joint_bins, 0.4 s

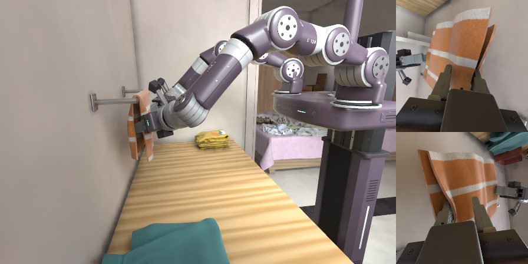R joints 9 61 12 64 -85 -59 -133, 687 -98 1063, 54 77 -33, -82 57 1, 40. L joints 10 69 -3 69 -86 -60 -132, 696 110 1062, 54 -77 -32, 82 58 0, 40. Torso joints 793. Base. Camera 627 756 1212, -14 -96 -26, -99 15 -3

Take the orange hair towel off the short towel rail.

128 125 130 131 130 128 125 109 128 126 130 132 130 128 125 107 128 128 128 128
